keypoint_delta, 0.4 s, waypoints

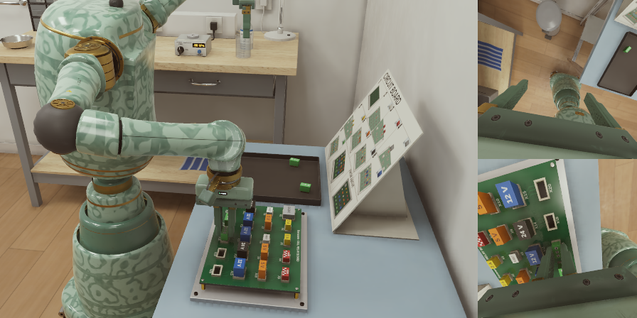R -27 598 785, 0 100 0, -99 0 13, 14. L 26 337 1476, 0 100 0, -4 0 -100, 110. Base. Camera 654, 0 48 88, 100 0 0

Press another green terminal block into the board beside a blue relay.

R499513501487500501514500497 L500500500 B500500500
